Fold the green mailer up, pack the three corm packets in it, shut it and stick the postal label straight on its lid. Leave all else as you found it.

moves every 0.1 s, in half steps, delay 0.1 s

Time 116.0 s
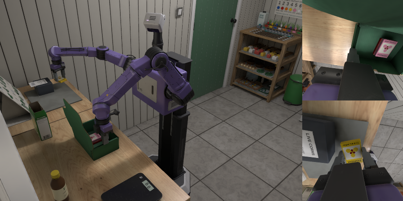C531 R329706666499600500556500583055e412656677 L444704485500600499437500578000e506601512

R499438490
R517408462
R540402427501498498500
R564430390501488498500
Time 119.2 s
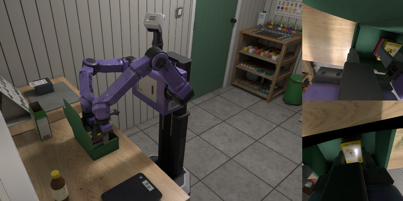C531 R421713510499600500438499579055e408647591 L444704485500600500437500578000e506601512

R499514496500500500514
hold
hold
hold
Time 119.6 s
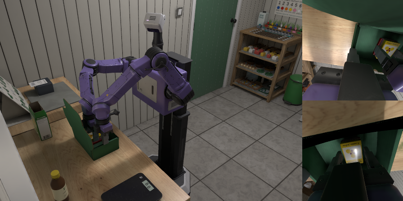C531 R421715510499600500438499579069e408648591 L444704485500600500437500578000e506601512

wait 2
R496478501e498492507
R495452505e497478513
R493426512e497464519
R492414517e498456523
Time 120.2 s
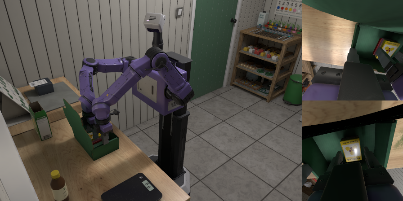C531 R421710511499600500438499579069e407647592 L444704485500600500437500578000e506601512

R488410524
R481412530499494498504
R469430546494470502500e478474566
R456448561485442504504e461504593
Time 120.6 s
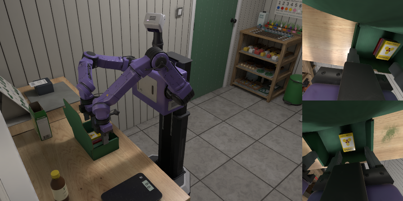C531 R419694516499600499437500577073e407638597 L444704485500600500437500578000e506601512

R447472572479424508500e451534617
R442486578475418509505e454552628
R441496580475416509500e464562630
R439500581475414509504e477564630
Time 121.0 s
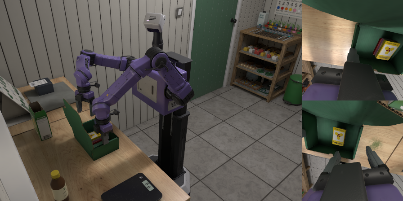C531 R411688529498599484409505542082e399642616 L444704485500600500437500578000e506601512

R434500578475414509500e490564625
R430502571476416511504e501560612
R422504542476416511500e505550571
R419506507475416509505e501544529
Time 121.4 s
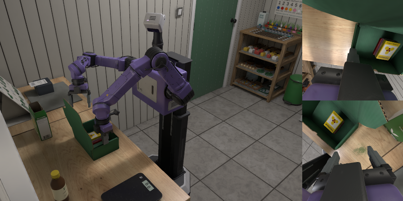C531 R398687544506594468401500483090e396655642 L444704485500600499437501578000e506602512

R426506472477416508500e494542485
R442506453477422508500
R457508449483446507500
R470508456
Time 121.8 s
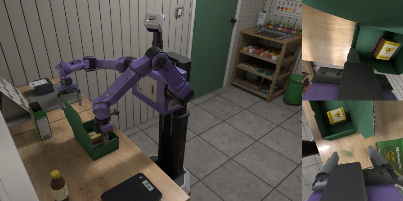C531 R388687539518590461418492443094e396660640 L444704485500600500437500578000e506601512

R482506472
R491504484
hold
hold
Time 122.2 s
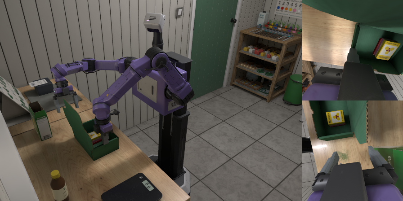C531 R385688535519590460422490439094e395662634 L444704485500600500437500578000e506601512

hold
R510504477
R523506463 L499524498
R534510472
R534514497
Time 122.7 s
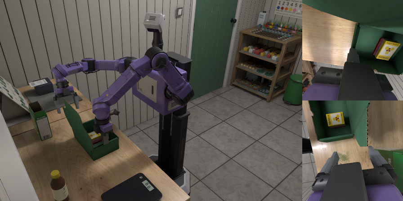C531 R387688532519590460422489439094e395661632 L444704485500600499437501578000e506601512

R535516515e501512527 Le491506498
R536516517
R539516512501498498500
R541514508503498495500
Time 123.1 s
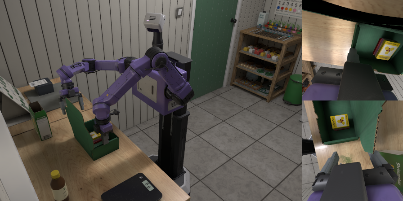C531 R394690534519590460422489439094e395663635 L444704485500600499437500578000e506601512

R544512501506498492500
R545510492508498492500
R543508482508498492500
R539506475508498490500
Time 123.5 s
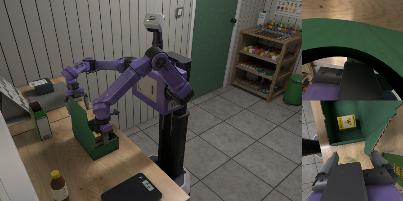C531 R402692535522590462421494438094e395662636 L444704485500600499437501578000e506601512

R529506476506498490500
R516506481506500492481
R491502505500500492500e501510504
R466498528494500491463e503516534
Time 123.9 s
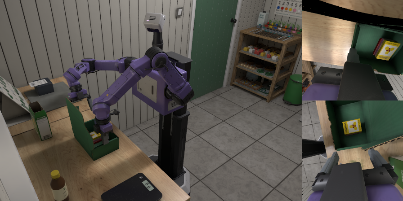C531 R407692532526590465421499438093e395661633 L444704485500600499437500578000e506601512

R443494542486500485500e507524556
R432494541480500480481
R427490513477500475500
R427492482475500476489
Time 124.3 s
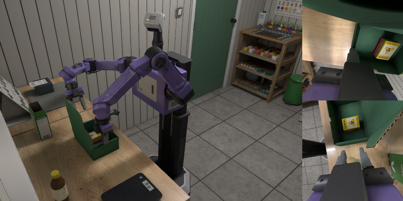C531 R400691538533585459421501438037e396665640 L444704485500600500437500578000e506601512

R430492455475500476500
R435494443475502476500
R444494438475502476500e498528447
R456496437475502476500
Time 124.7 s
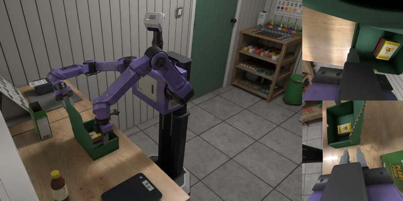C531 R388689534545572447422504438026e396668637 L444704485500600500437500578000e506601512

R479498437480502480500
R502498439486502485512
R526500452
R540502464497500497507
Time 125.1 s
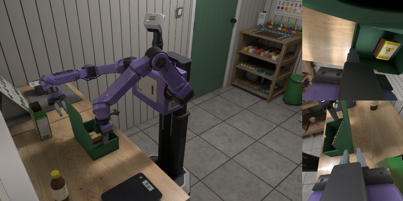C531 R383688524553558438422506438036e396672628 L444704485500600500437500578000e506601512

R542504472
R542502470500500500504
R539504467
R536502463e503508487
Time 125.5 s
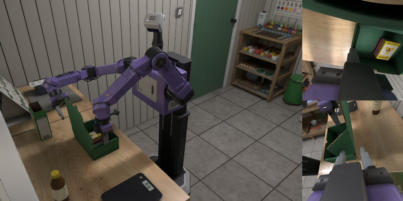C531 R392688518554557438422506438047e396672626 L444704485500600499437500578000e506601512

R530504459
R522504457500500500491
R513504457
R506504461500502500487
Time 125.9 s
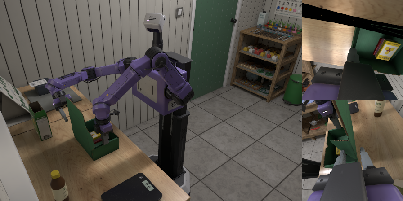C531 R397688513554557438422506438037e396673623 L444704485500600499437501578000e506601512

R503508464 L498524501502502499500
R500508469500500500490
R494506479500500500476
R495504489
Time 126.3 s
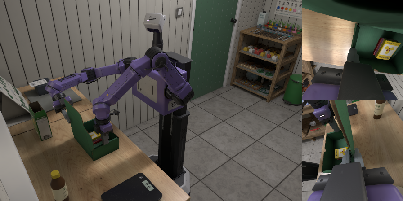C531 R398688507554556437422505438011e397673618 L444704485500600499437500578000e506601512

hold
hold
hold
R496504493500504500525
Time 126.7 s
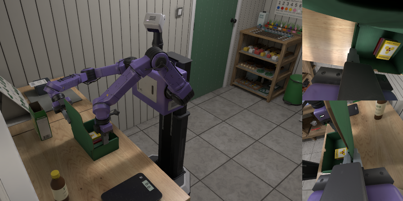C531 R398688507555556438423506437010e397673617 L444704485500600499437500578000e506601512

R496504501
R495504512500506500540
R487502528
R480502541500502500494
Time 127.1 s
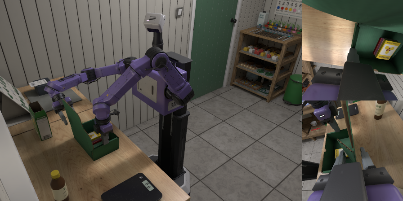C531 R398688508554556438422506437051e397673619 L444704485500600500437500578000e506601512

R465502547e498504538
R459504548502500501506e499504533
R468510550505500505500
R489516551511500510509
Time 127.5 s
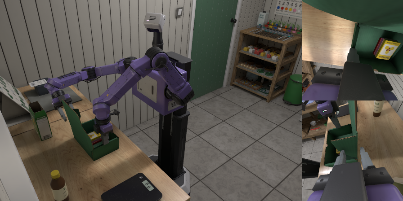C531 R393688516554556437422505438056e396673626 L444704485500600500437500578000e506601512

R512526546519498518500
R527532540527498522511
R539536529530498527500
R544538519530498527510
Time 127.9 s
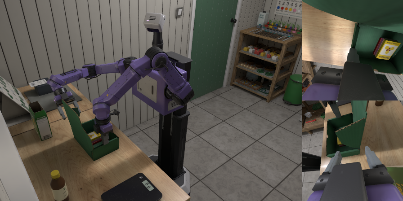C531 R394691525548567443421504438076e396671633 L444704485500600499437500578000e506601512

R549540512531498529500e498484494
R548540510530498527500e498486484
R543536507527498522500e498486484
R533532506519500518500
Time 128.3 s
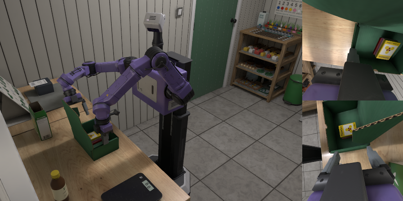C531 R403698529535583457421501438086e395668634 L444704485500600500437500578000e506601512

R521530501511500510500
R511532495
R502532493
R498530494
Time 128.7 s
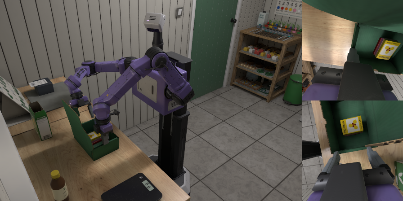C531 R408703530528589464421500438086e395666632 L444704485500600500437500578000e506601512

R497520497
hold
hold
L498502501
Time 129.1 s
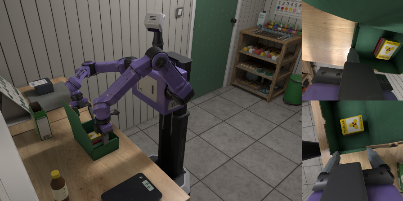C531 R408704530529589464421501438086e395667632 L444704485500600499437500578000e506601512

L501480496502500499514
R497520497503500503500 L516460469511502511507
R495520497 L534444433519502524524
L539442398527502532500
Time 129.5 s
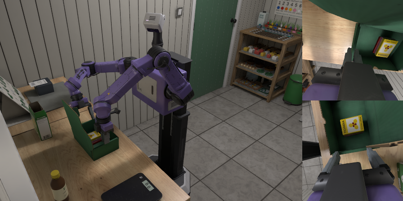C531 R408704530529589464421501438086e395667632 L445700482496600503438496578004e509600511

L525448377530502533535
L480462371527502532500
L438480378524502527500
L419496398515500517500
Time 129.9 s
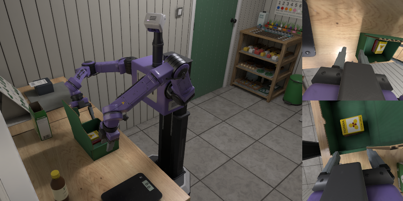C531 R409704530529589465421501438086e395667632 L446690459474594521443467576040e526606488

L420502424
L427506474503500505500
L436506517505500505500
L465508540505500505500
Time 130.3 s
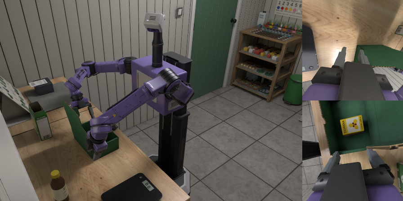C531 R409704530529589464421501438086e395667632 L435690450470592525445462574040e518615482

L499510542
L522512536
L530514533
L526514534498500499500
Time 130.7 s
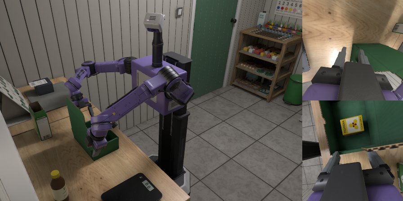C531 R409704530529589464421501438086e395667632 L436692458468591527445460573040e520612484

L521514538497500497500
L513514540497500497500
L506514544497500495500
L495512545497500495500
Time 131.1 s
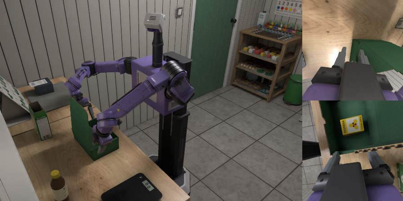C531 R408704530529589465421501438086e395667632 L439693464469592525445461574040e523608486

L485510545495500495500
L476508542495500495500
L476506533
L490500509499498496500
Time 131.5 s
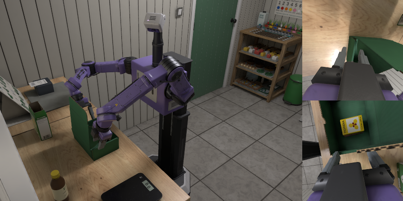C531 R408704530529589465421501438086e395667632 L437694472471593522443465575040e521605491

L510494483505496497503
L519482464520482497500
L517472456536468496503
L501462458546458494500
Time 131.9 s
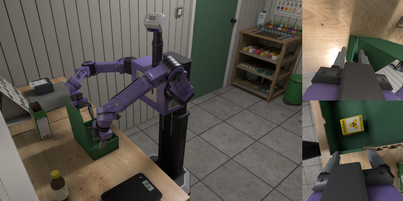C531 R408704530529589464421501438086e395667632 L440691469471592527436460565045e523606489

L485456469548454493500
L470452479548454493500
L463452487548454495503
L464458491548454495500
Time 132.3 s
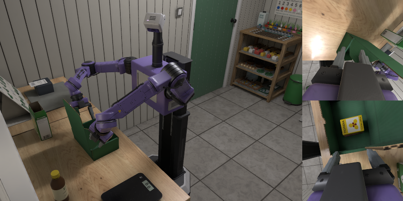C531 R408704530529589464421501438086e395667632 L436682465463582544420448531048e523611484

L465462493548454495500
L467472501544458494500
L468478504536464496500
L477490506524478498500
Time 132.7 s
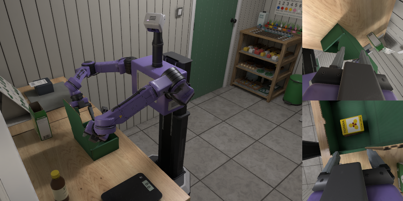C531 R408704530529589464421501438086e395667632 L431676465452570554416447494048e523614481

hold
hold
hold
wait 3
L493504498
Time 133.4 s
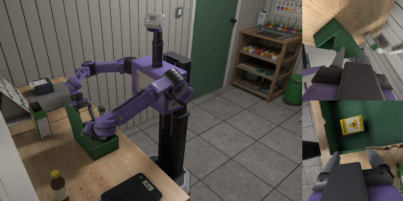C531 R408704530529589464421501438086e395667632 L430675465450567555416447488048e523614480

hold
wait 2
L497502497500498500500
L498502499500496500524
L493498514
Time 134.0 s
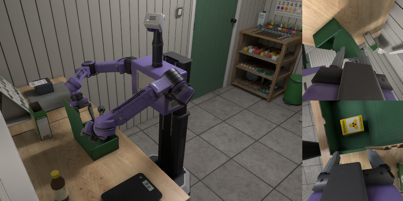C531 R408704530529589464421501438086e395667632 L430675465450567555416447488048e523614480

L488496534499498498517
L483496544
L481502544501500498500
L479506539
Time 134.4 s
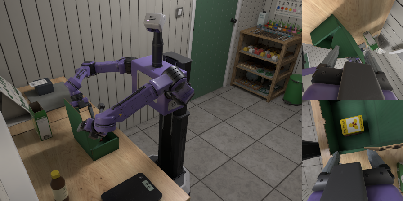C531 R408704530529589464421501438086e395667632 L428674470449567554416447486082e524611483

L482508532502500499482
L501516529503500497500
L524528527507500494487
L543542528511498487500
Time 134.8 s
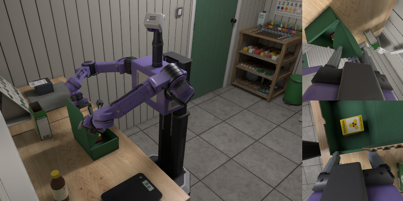C531 R408704530529589464421501438086e395667632 L426675477450567554416448486064e523610484

L547548529512496484500
L542548526509494487497
L533544522503492497495
L526540518494494508500
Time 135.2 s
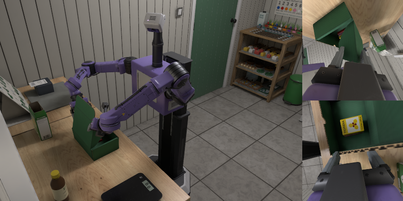C531 R408705530529589464421501438086e395667632 L435683483453567557413456480050e528608484

L521534515488496516500
L518534514482498519500
L517534510481500522496
L514534507481500522500
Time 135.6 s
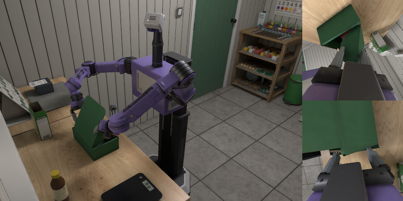C531 R408705530529589464421501438086e395667632 L439688486446566552417447481050e534607484

L516534504484500519503
L520532505499500498500
L525530510520500474504
L522524513536500455500
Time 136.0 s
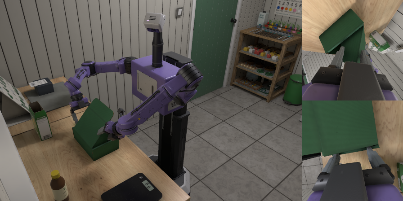C531 R408705530529589464421501438086e395667632 L443693487439565546423437486051e541609482

L519518516540500448504
L514514513542500447500
L509514510540500448500
L506512507538500450500
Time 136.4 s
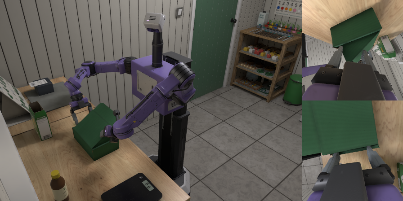C531 R408705530529589465421501438086e395667632 L447696490457567561410465475060e531609483

L503510505536500455500
L501508504529500463500
L501508502522502473500
L500508500512502484500
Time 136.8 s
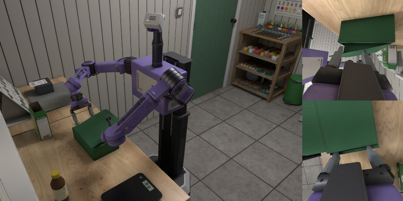C531 R408705530529589465421501438086e395667632 L448698491474561575405496470060e522615480

L498506499
hold
hold
L493464483
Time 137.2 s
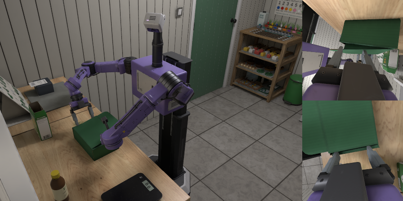C531 R408705530529589465421501438086e395667632 L448698491478558578404504471060e520617479

L491422467498500501504
L490380439489500511500
L490366424478502525513
L477358438470504535500e544454532
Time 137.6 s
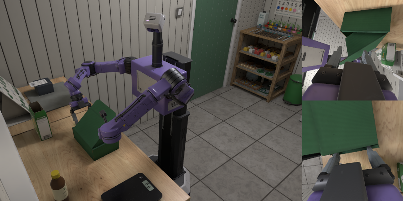C531 R408705530529589465421501438086e395667632 L448684485476560576404499471076e523614481

L458364476465506538514
L434386540465506538500
R497516497 L420410594465506538503
R494504500501498502500 L408438628465506540500
